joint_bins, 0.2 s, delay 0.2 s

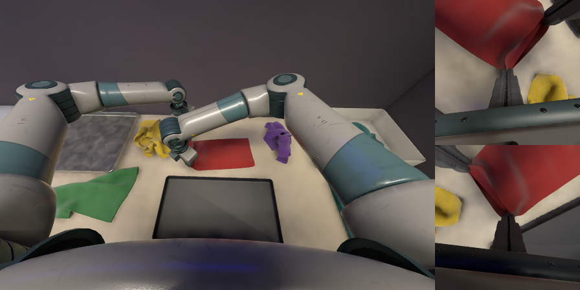R joints 80 -5 -106 101 -109 80 -32, 451 144 56, 12 -2 -99, -62 -78 -6, 2. L joints 79 34 -99 95 86 -76 -64, 587 165 54, -11 -5 -99, -81 59 6, 2. Torso joints 764. Base. Camera 128 4 678, 56 2 -83, 3 -100 0

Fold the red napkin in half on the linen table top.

130 133 131 136 127 128 134 0 131 125 129 127 131 122 134 6 128 128 128 128
